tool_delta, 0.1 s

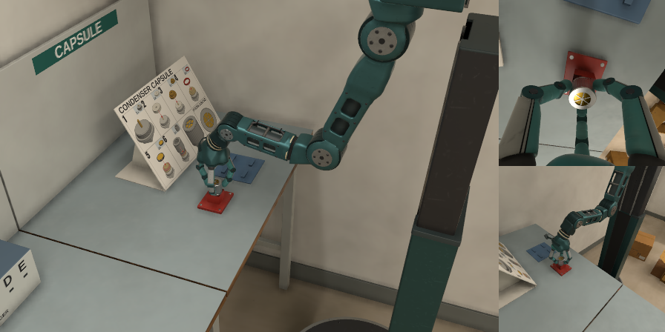R -102 989 1287, 0 100 0, 80 0 -60, 39, tips 0 -27 153, 25 14 153, -24 14 152. Base. Camera 1056, 0 58 81, 100 0 0

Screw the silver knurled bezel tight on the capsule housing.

R500500501500500509485t500502499i499499500m501500500 B500500500
